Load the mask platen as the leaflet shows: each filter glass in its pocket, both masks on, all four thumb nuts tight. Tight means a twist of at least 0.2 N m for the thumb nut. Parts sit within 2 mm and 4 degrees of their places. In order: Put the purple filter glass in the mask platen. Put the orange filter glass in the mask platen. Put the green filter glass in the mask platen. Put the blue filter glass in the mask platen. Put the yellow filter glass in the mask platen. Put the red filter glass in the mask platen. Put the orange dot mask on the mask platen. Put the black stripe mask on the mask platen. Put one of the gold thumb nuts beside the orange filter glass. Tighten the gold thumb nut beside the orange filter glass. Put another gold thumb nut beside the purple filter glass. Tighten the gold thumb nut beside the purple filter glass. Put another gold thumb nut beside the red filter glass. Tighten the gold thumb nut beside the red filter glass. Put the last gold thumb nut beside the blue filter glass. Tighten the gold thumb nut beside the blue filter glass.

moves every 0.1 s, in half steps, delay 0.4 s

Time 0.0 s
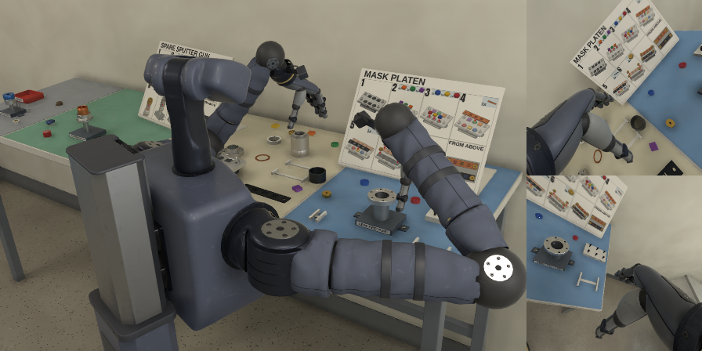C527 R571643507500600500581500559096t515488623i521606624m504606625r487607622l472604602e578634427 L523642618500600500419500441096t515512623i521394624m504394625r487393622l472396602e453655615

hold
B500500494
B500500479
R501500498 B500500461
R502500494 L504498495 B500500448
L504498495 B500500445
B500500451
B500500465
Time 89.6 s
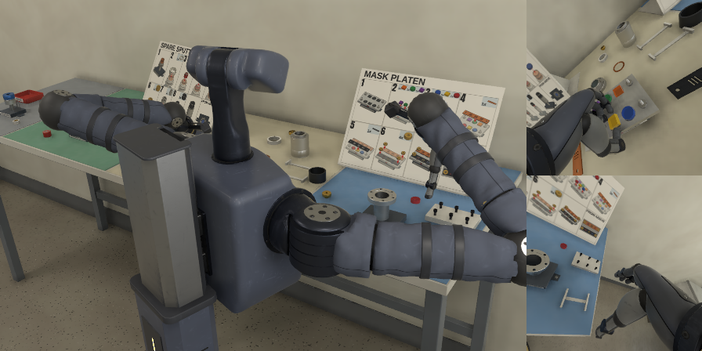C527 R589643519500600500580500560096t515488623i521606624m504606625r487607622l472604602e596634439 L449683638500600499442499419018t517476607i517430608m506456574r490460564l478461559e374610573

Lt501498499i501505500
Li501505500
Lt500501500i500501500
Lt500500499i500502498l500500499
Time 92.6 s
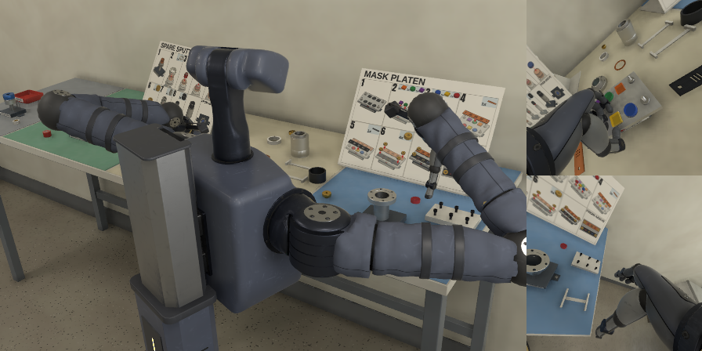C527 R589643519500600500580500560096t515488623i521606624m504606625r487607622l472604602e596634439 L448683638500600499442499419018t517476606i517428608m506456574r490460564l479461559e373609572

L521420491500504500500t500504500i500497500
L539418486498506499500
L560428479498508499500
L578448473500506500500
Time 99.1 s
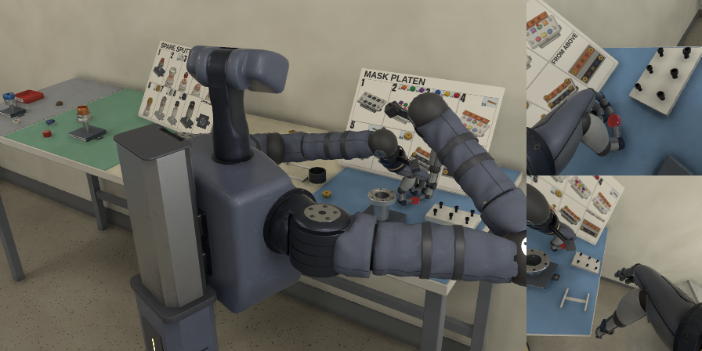C527 R589643519500600500580500560096t515488623i521606624m504606625r487607622l472604602e596634439 L591693586500600500410500456013t517474606i518436608m506456574r490460566l479461560e497659610

Lm500500497r500500497l501499497
Lt500494498i501507497m500500497r500500497l501500497
Lm500500497l500500498
Lm500500497r500500497l500500498
hold
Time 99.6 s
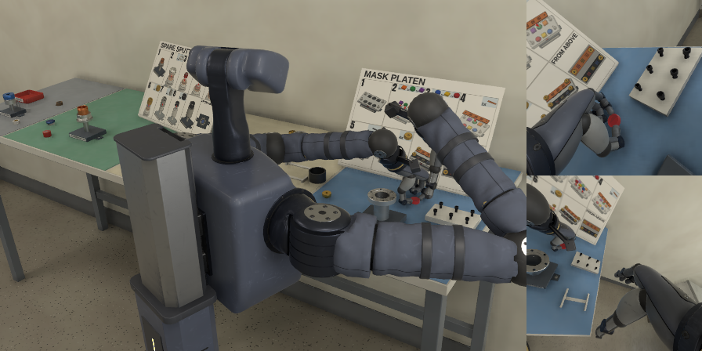C527 R589643519500600500580500560096t515488623i521606624m504606625r487607622l472604602e596634439 L591693586500600500410500456011t517472606i518436608m506456572r491460563l479461557e497659610

L500492500m500500497r499499497l500499498
L500480500
L500464500m500500497l500499498e505476505
L500452500
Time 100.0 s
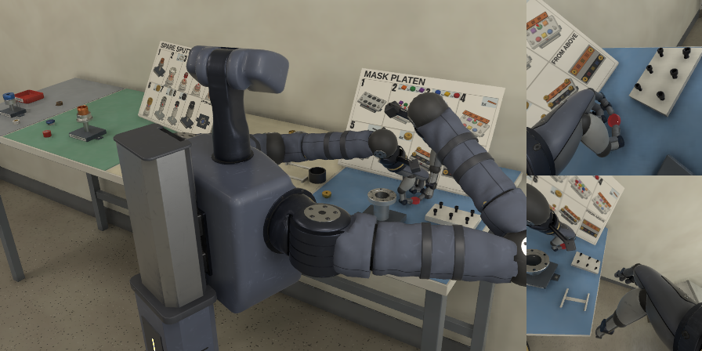C527 R589643519500600500580500560096t515488623i521606624m504606625r487607622l472604602e596634439 L591693586500600500410500456011t517472606i518436608m506456568r491460560l479461555e497659610

L498444499m500499498r500499499l500499499
L498444499
L500456500
L500470500r500498499
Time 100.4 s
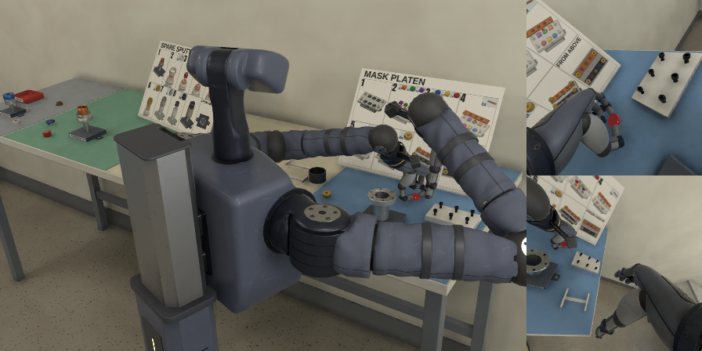C527 R589643519500600500580500560096t515488623i521606624m504606625r487607622l472604602e596634439 L591689586500600500410500456011t517471607i518436608m506456565r490460558l478460552e498656611

L498486499
L500494500
hold
hold
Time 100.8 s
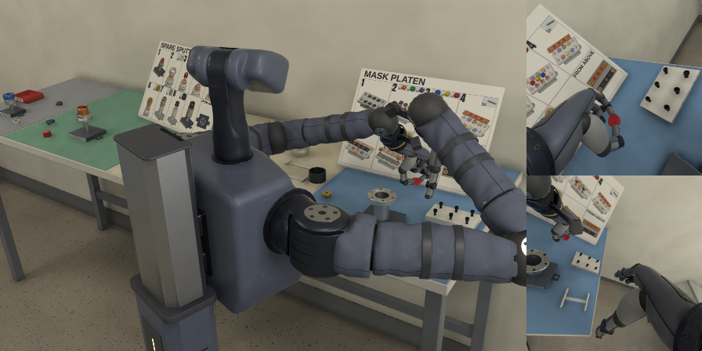C527 R589643519500600500580500560096t515488623i521606624m504606625r487607622l472604602e596634439 L591678586500600500410500456011t517471607i518436608m506455563r490459557l478459551e500651611

B500500501
B497500508
B491500521
L495498503 B484500536
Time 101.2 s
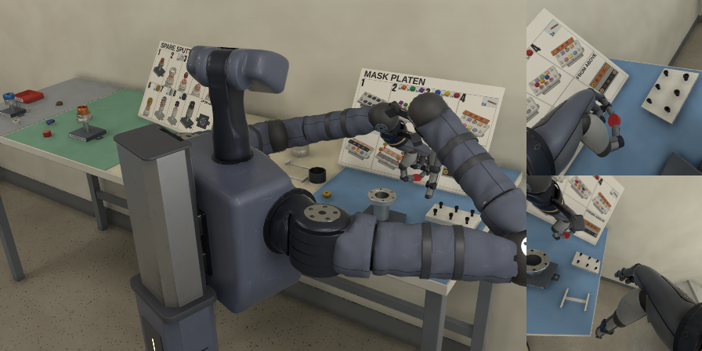C527 R589643519500600500580500560096t515488623i521606624m504606625r487607622l472604602e596634439 L591676586500600500410500456011t517471607i518436608m506455563r490457556l478459551e500650611

R493496502 B478499547
B474499557
L498500501 B471499563
B469498567
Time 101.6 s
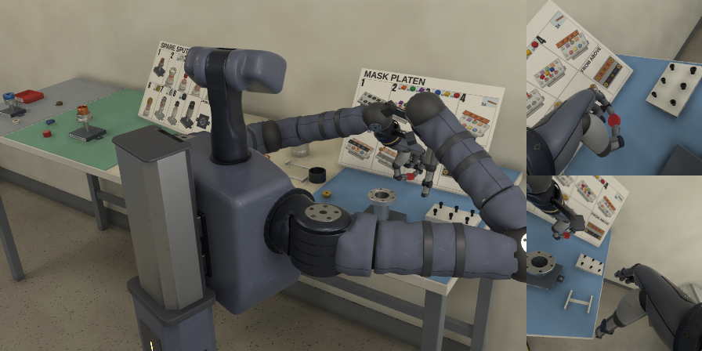C527 R586644523500600500577500563096t515488623i521606624m504606625r487607622l472604602e597634442 L585676590499600500413499452011t517471607i518436608m506455563r490457556l478459551e495650611

L498498499 B469498569
B471498565
R500500500 B474499558
B479499548
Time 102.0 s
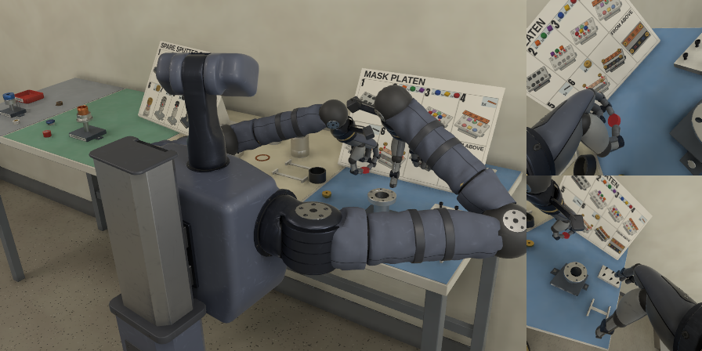C527 R569643536500600500564500577096t515488623i521606624m504606625r487607622l472604602e595634458 L555676602500600500423500436011t517471607i518436608m506455563r490457556l478459551e465650607

L504502499 B484499537
L504502499 B490500524
R502502501
R504502499 L504500499
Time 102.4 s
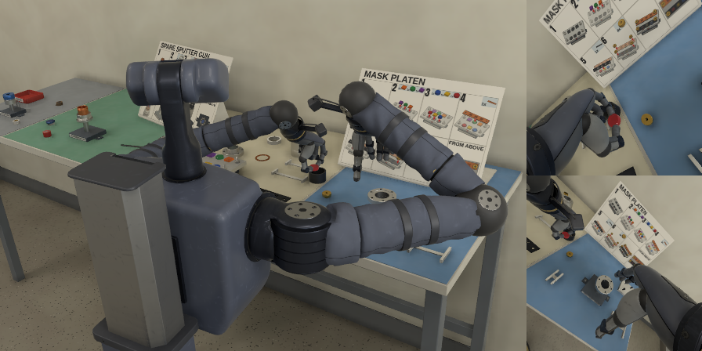C527 R549643546500600500548500588096t515488623i521606624m504606625r487607622l472604602e590634475 L523676608500600500437500423011t517471607i518436608m506455563r490457556l478459551e432650595

hold
hold
hold
hold
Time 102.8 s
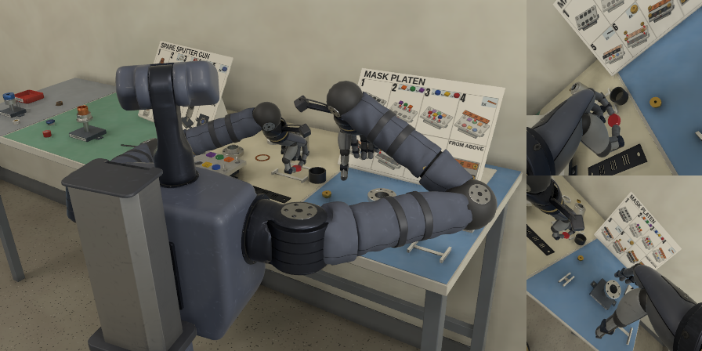C527 R543643548500600500543500590096t515488623i521606624m504606625r487607622l472604602e587634481 L514676608500600500441500419011t517471607i518436608m506455563r490457556l478459551e422650589

hold
hold
L500500500
hold
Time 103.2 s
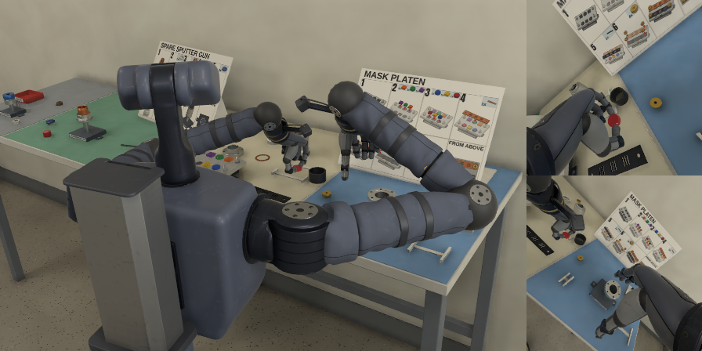C527 R543643549500600500543500590096t515488623i521606624m504606625r487607622l472604602e587634481 L514676609500600500441500419011t517471607i518436608m506455563r490457556l478459551e422650589

L498500499
L491498504
L481498509
L466498518
L450498524
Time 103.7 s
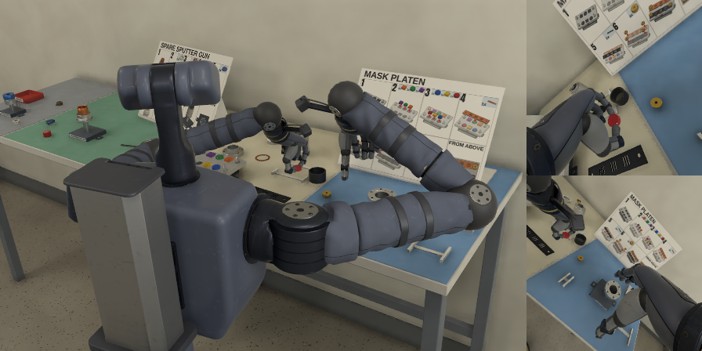C527 R543643549500600500543500590096t515488623i521606624m504606625r487607622l472604602e587634481 L514676609500600500441500419011t517471607i518436608m506455563r490457556l478459551e422650589

L434496530
L424496535
L416494541
L410494542e416492498
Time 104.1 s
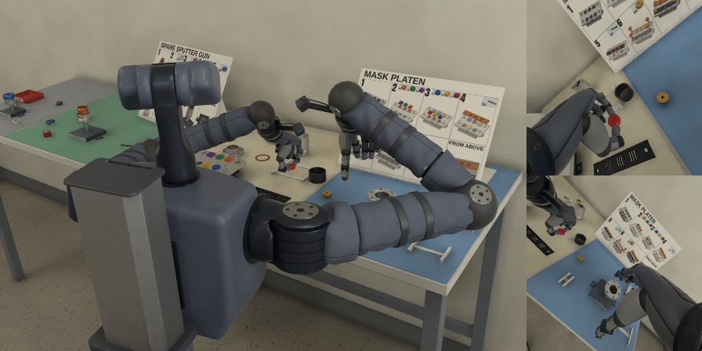C527 R543643549500600500543500590096t515488623i521606624m504606625r487607622l472604602e587634481 L509675612500600500441500419011t517471607i518436608m506455563r490457556l478459551e418650589

L408494541
L407496543
L409494544
L409494544
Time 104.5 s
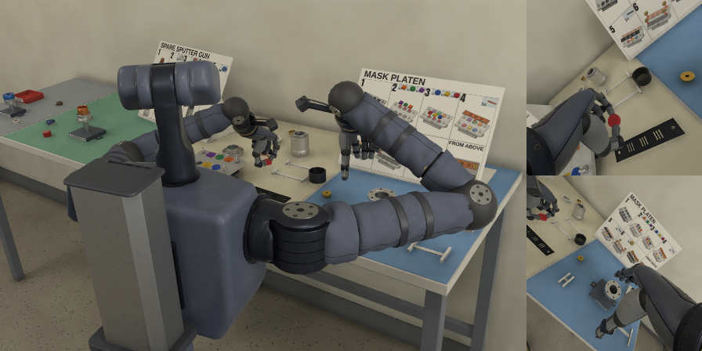C527 R543643549500600500543500590096t515488623i521606624m504606625r487607622l472604602e587634481 L491674620500600500441500419011t517471607i518436608m506455563r490457556l478459551e403651590

L409494544
L409496544
L410500542
L415508539
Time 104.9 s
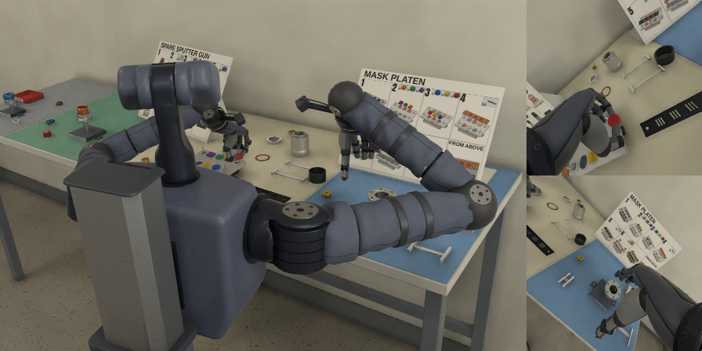C527 R543643549500600500543500590096t515488623i521606624m504606625r487607622l472604602e587634481 L471673629500600500441500419011t517471607i518436608m506455563r490457556l478459551e385650588

L431522533e456498478
L452528524e469498483
L474530514
L490524506
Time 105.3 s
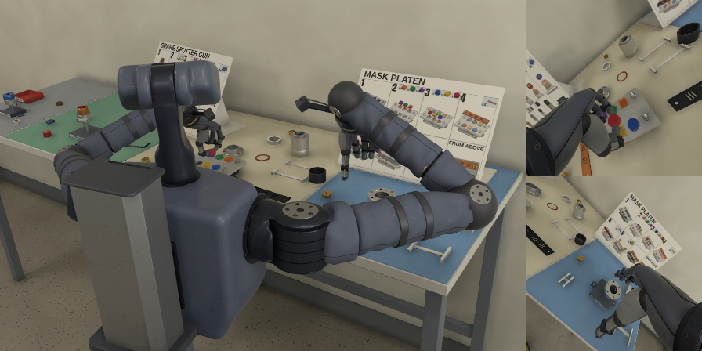C527 R543643549500600500543500590096t515488623i521606624m504606625r487607622l472604602e587634481 L451673639500600500441500419011t517471607i518436608m506455563r490457556l478459551e371649583

L500512500
hold
L500500500
hold
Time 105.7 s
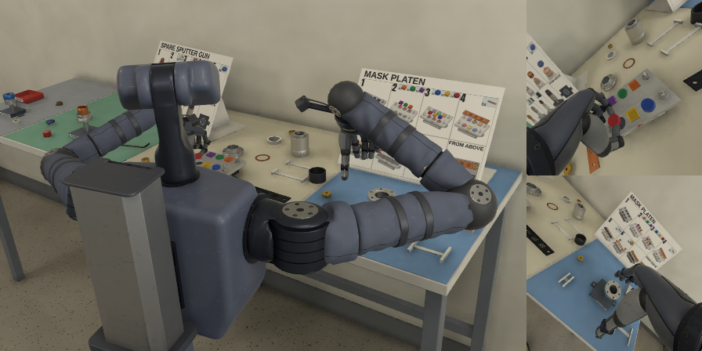C527 R543643549500600500543500590096t515488623i521606624m504606625r487607622l472604602e587634481 L442679643500600499441500419011t517471607i518436608m506455563r490457556l478459551e364649579

L500502500
L501508498
L501514498
L500514500
L500510500
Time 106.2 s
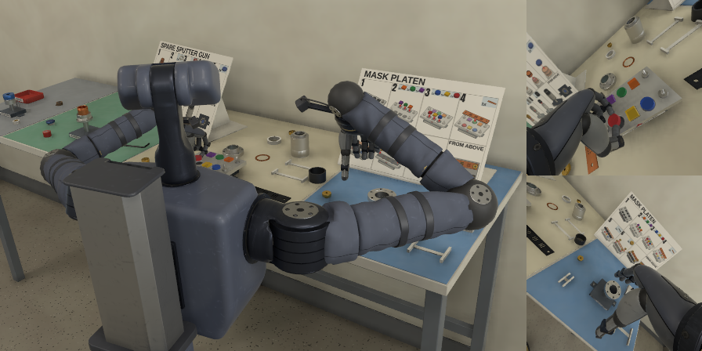C527 R543643549500600500543500590096t515488623i521606624m504606625r487607622l472604602e587634481 L442680643500600500441500419011t517471607i518436608m506455563r490457556l478459551e363650579

hold
hold
Lt500497499i501505498
Lt500499500i500502500
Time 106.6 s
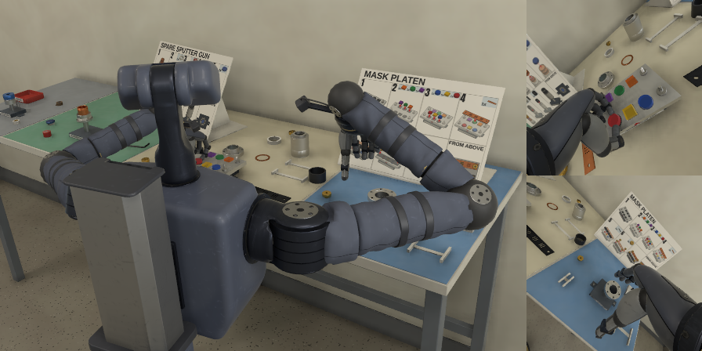C527 R543643549500600500543500590096t515488623i521606624m504606625r487607622l472604602e587634481 L442683643500600500441500419011t517471607i518436608m506455563r490457556l478459551e363650578

Lt500501500i500499500
Lt500503500i500498500
Lt500504501i500496500
Lt499505501i499494500m500500501
Lt499505499i499493500m500501505r500502503l500501504
Lt499505500m500500506r500502507l500501503
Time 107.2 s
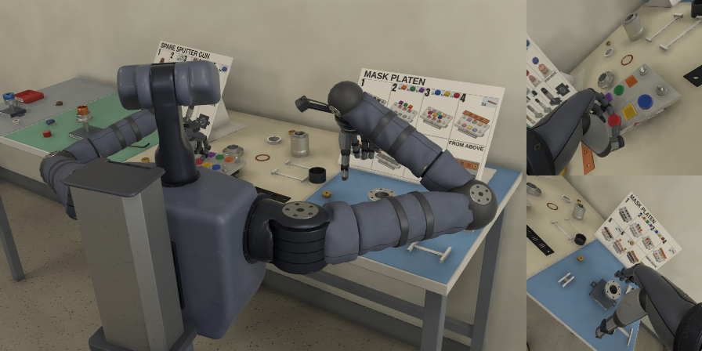C527 R543643549500600500543500590096t515488623i521606624m504606625r487607622l472604602e587634481 L442683643500600500441500419012t517472607i518436608m506455563r490457556l478459551e363651578

Lt500503499i499497500m500500506r500501504l501502506
Lt500499500m500500506r500500502
Lm500501505r500501505l501501504
Lt500496499i500503499m500501502r500501504l500500501
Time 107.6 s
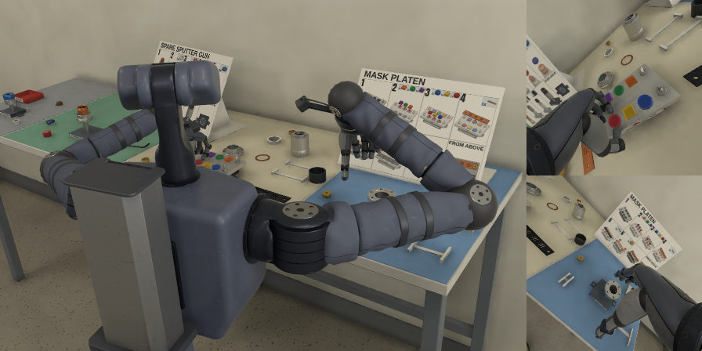C527 R543643549500600500543500590096t515488623i521606624m504606625r487607622l472604602e587634481 L442683643500600500441500419019t517477607i517430607m506456565r490458557l478459552e363651578

Lt501495499i501506499m500500497r500500499l500499498
L500498500t501495499i501506499m500500497r500500497l501500497
L499484502502498501500t500502500i500498501m500500502r500500502l500500502
L496470505502488499500r500500502l500501502
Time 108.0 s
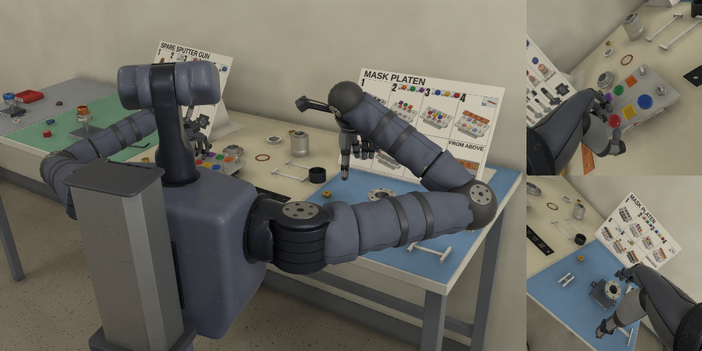C527 R543643549500600500543500590096t515488623i521606624m504606625r487607622l472604602e587634481 L442683643500600500441500419022t516479606i517428607m506456572r490459562l479461558e363651578

L488462515501466498500r500500502
L478462529500444500500t499505501i499494501r500500501l500500501
L474474536499434502500t499506501i499494500
L474488536500432500500
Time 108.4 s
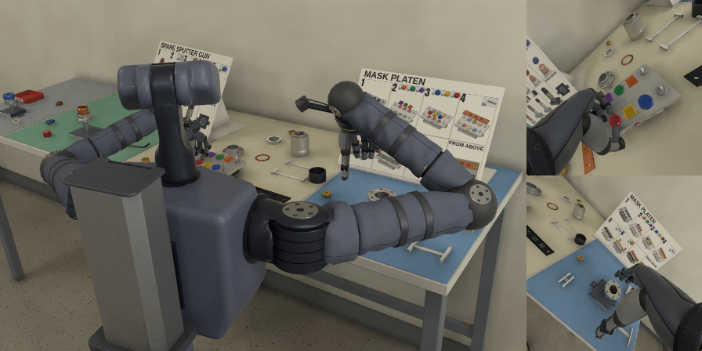C527 R543643549500600500543500590096t515488623i521606624m504606625r487607622l472604602e587634481 L442682643500600500442500419015t517474606i517433606m506457571r490460563l479461557e363650578

L472496536500432500500
L470500535499432502500t500501500e536492518
L472504534499432502500
L474506534500432500500
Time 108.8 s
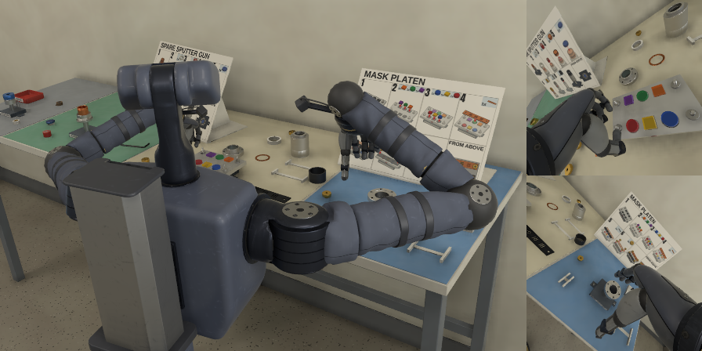C527 R543643549500600500543500590096t515488623i521606624m504606625r487607622l472604602e587634481 L437674649500600500475500403025t516481607i516425608m506457574r490460566l478461559e367648581

L474508536500432500500
L471510538499432502500
L469516537499434502500
L472520534501440502500
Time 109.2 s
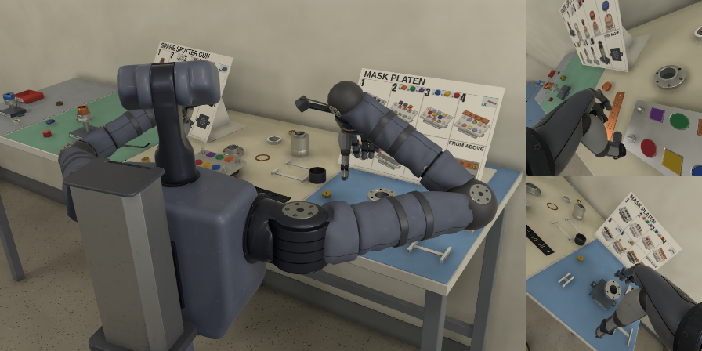C527 R543643549500600500543500590096t515488623i521606624m504606625r487607622l472604602e587634481 L431674657501600500527500404028t516483607i516423607m506457574r490460566l478461560e375647585

L482520522501456502500
L493518511499474502500
L496512505500486500500
L498506501502494501500
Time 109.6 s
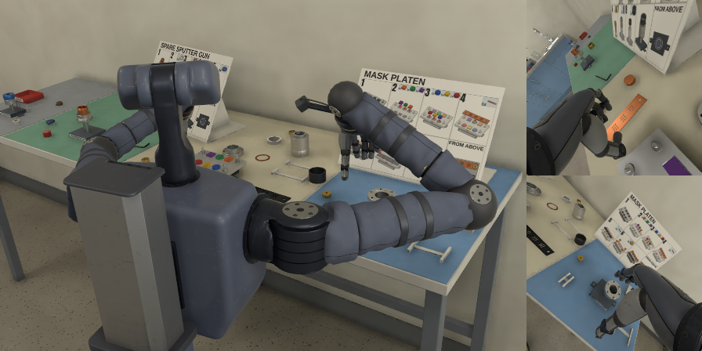C527 R543643549500600500543500590096t515488623i521606624m504606625r487607622l472604602e587634481 L425676665501600500571499430029t516483607i516423607m506457574r490460566l478461560e388647589

hold
L498502499500498500500
hold
hold
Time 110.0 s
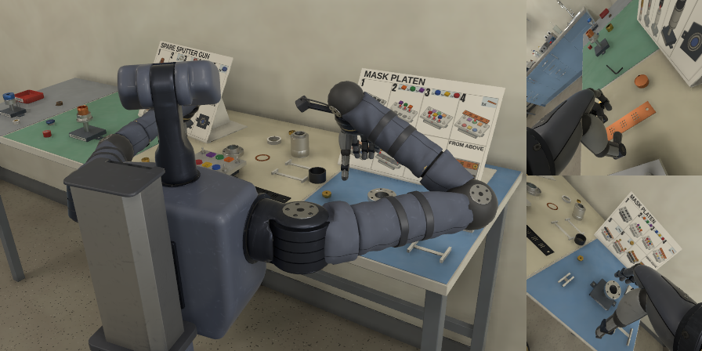C527 R543643549500600500543500590096t515488623i521606624m504606625r487607622l472604602e587634481 L422680668500600500586500448029t516483607i516423607m506457574r490460566l478461560e396646591

L500502500
L496518499
L492536500
L493544502e493516496
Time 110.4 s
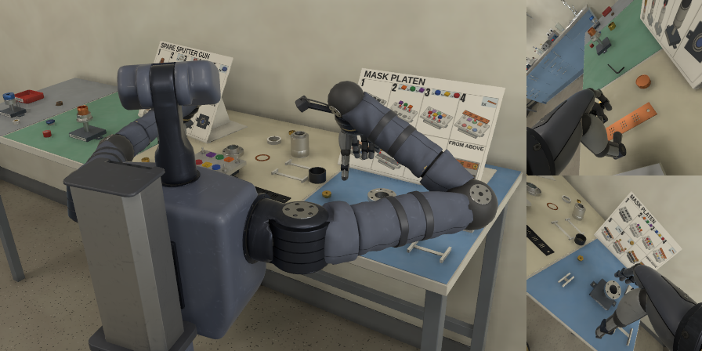C527 R543643549500600500543500590096t515488623i521606624m504606625r487607622l472604602e587634481 L422681668500600501587500450029t516483607i516423607m506457574r490460566l478461560e397647590

L496546501e496512499
L498536499
L500524500
L500512500
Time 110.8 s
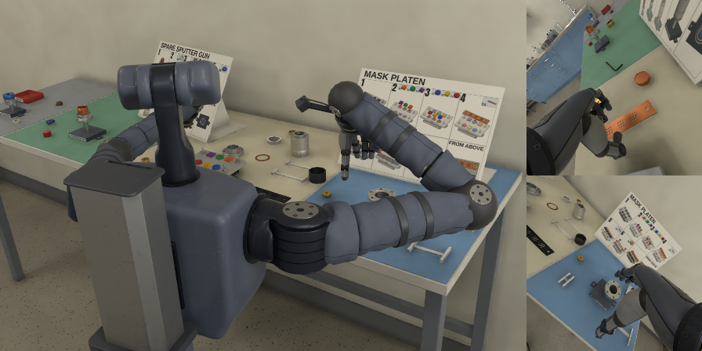C527 R543643549500600500543500590096t515488623i521606624m504606625r487607622l472604602e587634481 L421686668500600501586500450029t516483607i516423607m506457574r490460566l478461560e396649590

hold
hold
hold
hold
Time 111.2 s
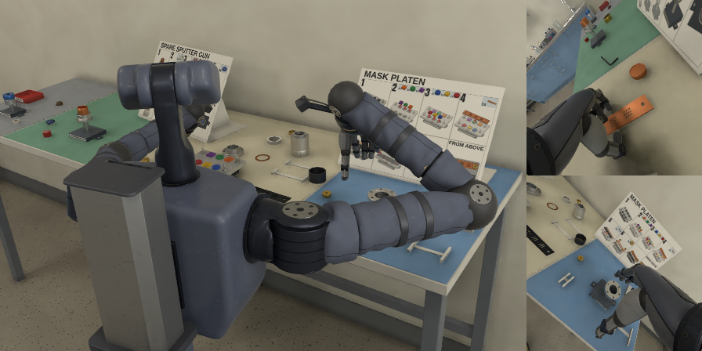C527 R543643549500600500543500590096t515488623i521606624m504606625r487607622l472604602e587634481 L420693669500600501586500450029t516483607i516423607m506457574r490460566l478461560e395651589

L500502500
hold
Lt501496499i501504500
L500504500t501495500
Lt501495500i501505500
L501502498i500504501
Li500504501
Lt500499500i500504501
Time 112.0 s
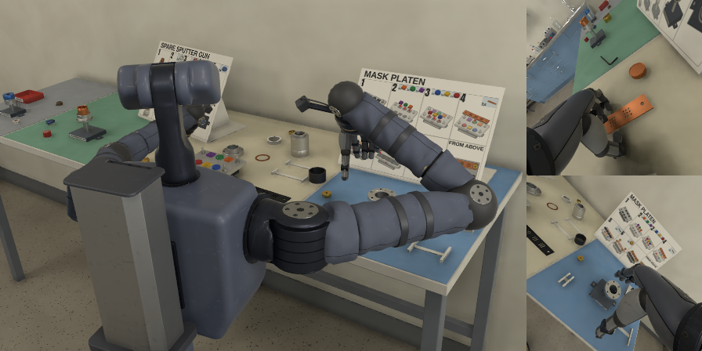C527 R543643549500600500543500590096t515488623i521606624m504606625r487607622l472604602e587634481 L420693669500600501587500450026t516481606i517425607m506457574r490460566l478461560e395651589

Lt500497500i500505500
Lt500497500i500505500
Lt500496500i500502500
Lt500499499i500502499
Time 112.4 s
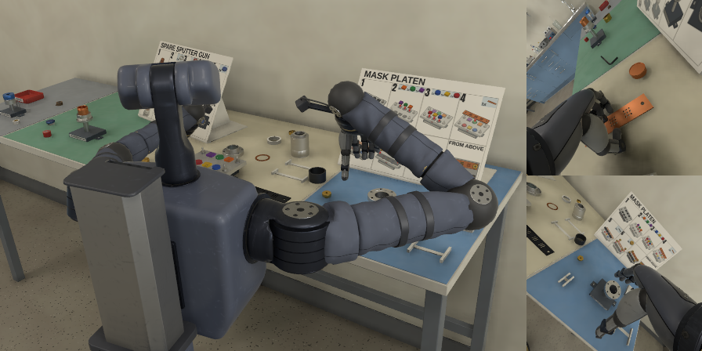C527 R543643549500600500543500590096t515488623i521606624m504606625r487607622l472604602e587634481 L420693668500600501587500450019t517477606i517430607m506457574r490460566l478461560e395652589

L500502500t500493497i501507497m500500498r500499498l501500498
Lt501488495i502513494m500500497r500500497
Lt501487495i502514494m500500497l501500497
Lt501486495m500500497r500500497
Li503515494m500500497r500500497l501500497
Lm500500497r500500497
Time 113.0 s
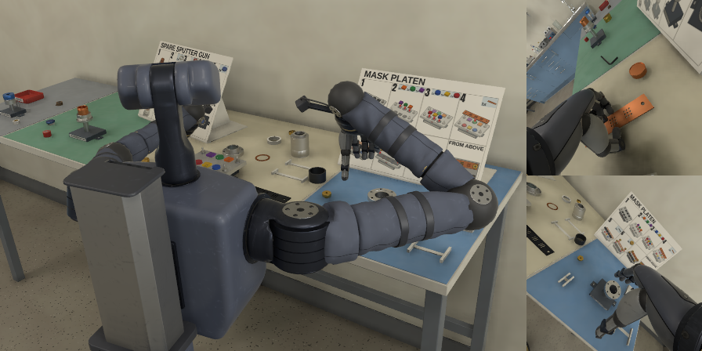C527 R543643549500600500543500590096t515488623i521606624m504606625r487607622l472604602e587634481 L420693668500600501587500450016t517476606i517433607m506457574r490460565l479461559e395652589

L500498500m500500497r500500497l500500498
L499492502m500500497r500500497l500500498
L499482502
L502472499500502500500m500500497r499499498l500499498
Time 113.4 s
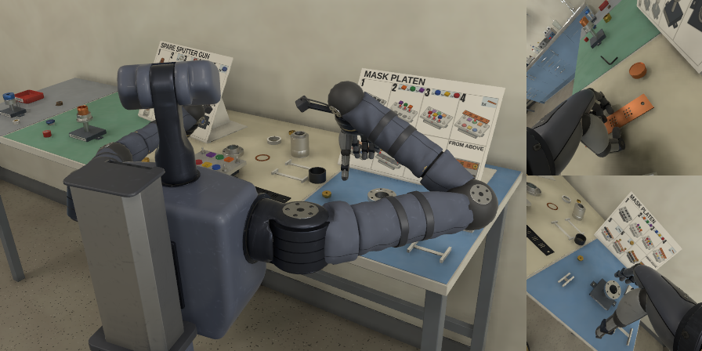C527 R543643549500600500543500590096t515488623i521606624m504606625r487607622l472604602e587634481 L420693668500600501586500450016t517475607i517433608m506456570r490460561l479461556e395652589

L505460497500514500500
L510448494500532500500
L524442488500550500500t501485493m500499499r500498499l500499499
L536440481500562500500
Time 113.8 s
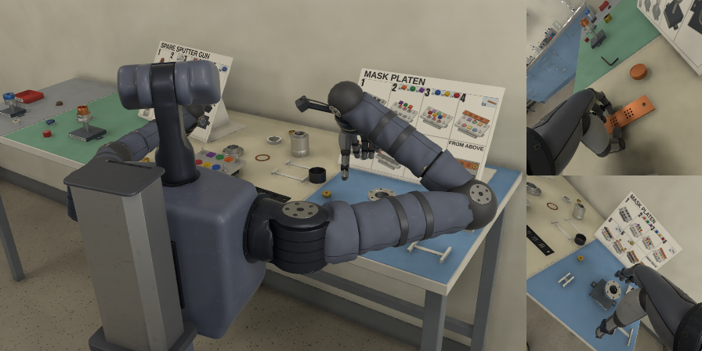C527 R543644549500600500543500590096t515488623i521606624m504606625r487607622l472604602e587634481 L420692669500600500586500450016t517475607i518434608m507456566r491460558l479461553e395651589

L546450475500566500500
L551462474500568500500
L552474475500568500500e469488494
L553478473498568499500e471490492
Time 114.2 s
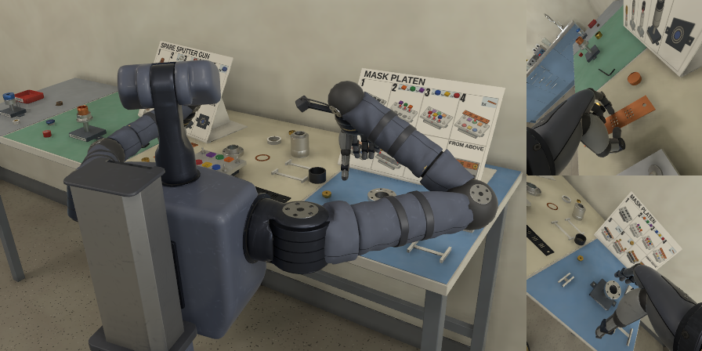C527 R543643549500600500543500590096t515488623i521606624m504606625r487607622l472604602e587634481 L423681667500600500573500431016t517475608i518433608m507456564r490459557l479460552e389648589

L555482472498568499500
L557484472501568498500
L562488471501568498500
L562494469500566500500
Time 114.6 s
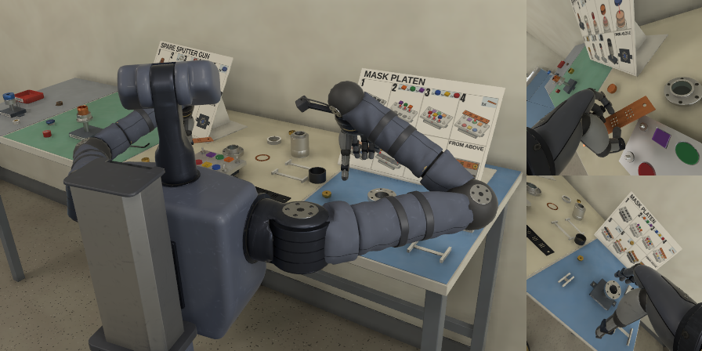C527 R543644549500600500543500590096t515488623i521606624m504606625r487607622l472604602e587634481 L434673662500600501529501404016t517475607i518433608m506455563r490458556l478459551e381646587

L560504469500560500500
L555516473499552498500
L534524482499532498500
L512524493500514500500
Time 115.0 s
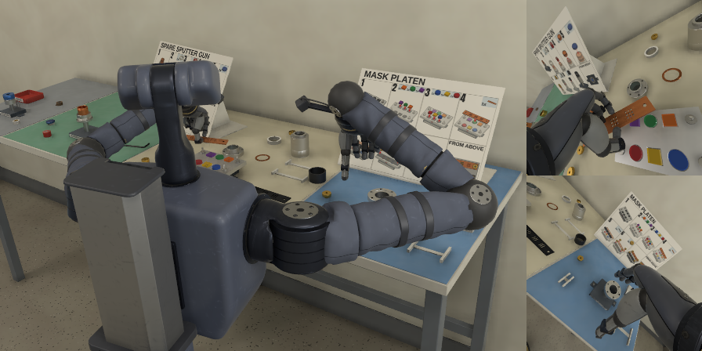C527 R543643549500600500543500590096t515488623i521606624m504606625r487607622l472604602e587634481 L447669655500600500477500403016t517475607i518433609m506455563r490458556l478459551e379646586

L502514499500504500500
hold
hold
hold
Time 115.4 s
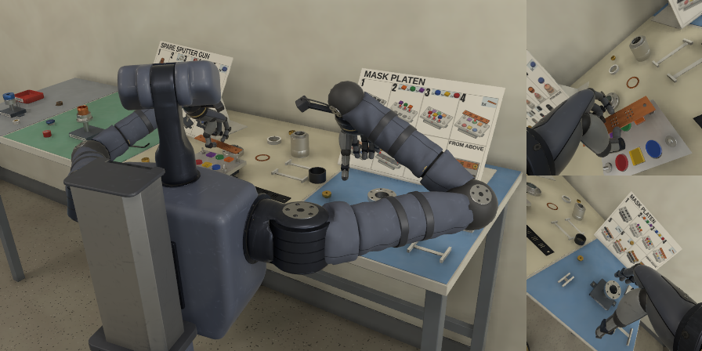C527 R544643549500600500543500590096t515488623i521606624m504606625r487607622l472604602e587634481 L458672650500600500443500418016t517475607i518433609m506455563r490458556l478459551e381649587

L498500499
L498504501
L499506502
L500508500
L500508500
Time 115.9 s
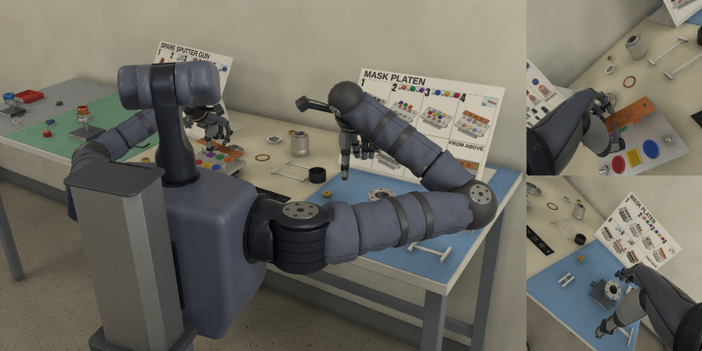C527 R543643549500600500543500590096t515488623i521606624m504606625r487607622l472604602e587634481 L458674650500600500442500419016t517475607i518433609m506455563r490458556l478459551e381649587

L498508499
L498508499
L500508500
L500508500
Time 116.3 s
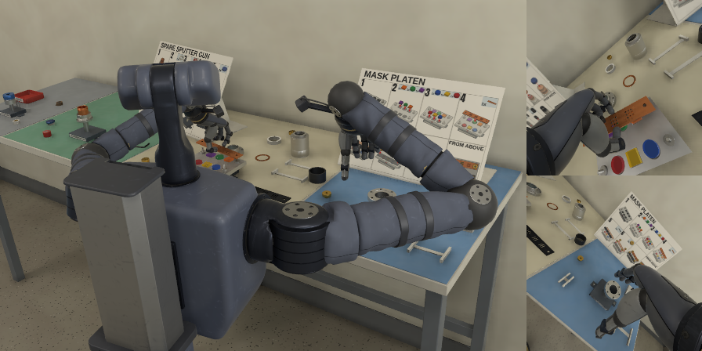C527 R543643549500600500543500590096t515488623i521606624m504606625r487607622l472604602e587634481 L458676650500600500442500419016t517475607i518433609m506455563r490458556l478459551e381650586

L500508500
L500508500
L500508500
L500508500
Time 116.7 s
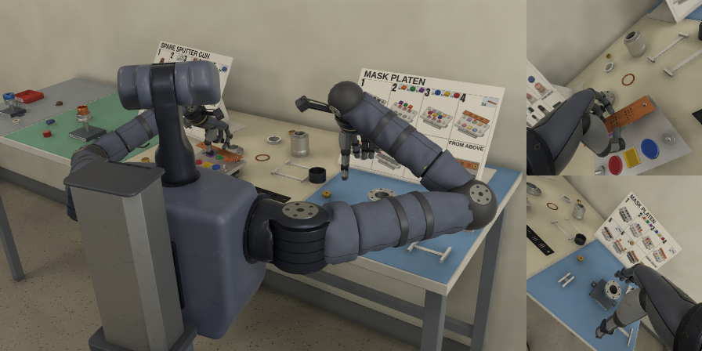C527 R543643549500600500543500590096t515488623i521606624m504606625r487607622l472604602e587634481 L458678650500600500442500419016t517475607i518433609m506455563r490458556l478459551e380651586

L500510500
hold
L500502500
hold
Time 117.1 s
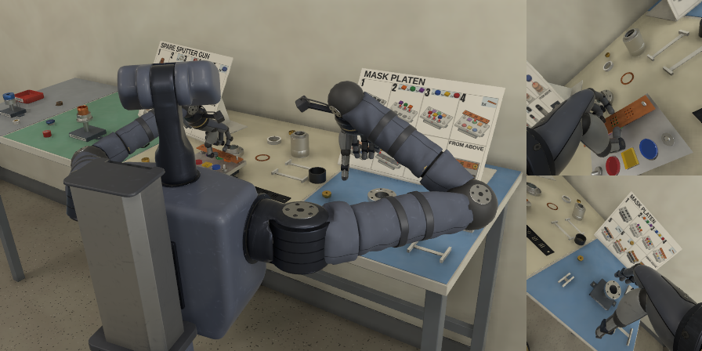C527 R543643549500600500543500590096t515488623i521606624m504606625r487607622l472604602e587634481 L458680650500600500442500419016t518475607i518433609m506455563r490458556l478459551e380652586

hold
Lt501493497i501508496
Lt500501500i500501500
Lt500502500i500499500
Lt500503500i500497500
Lt499504500i499495500
Lt499507500i499491500m500501503r500501502l500501502
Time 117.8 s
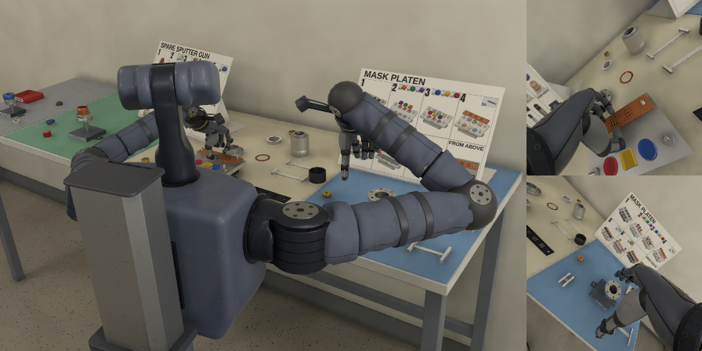C527 R543643549500600500543500590096t515488623i521606624m504606625r487607622l472604602e587634481 L458681650500600500442500419016t518475607i518433608m506455563r490458556l478459551e380652586

Lt499504499i499493499m500500506r500501504l500501503
Li499496499m500500506r500501503
Lm500500506r500501506l501501505
Lm500501505
L501492498r500500504l500500504
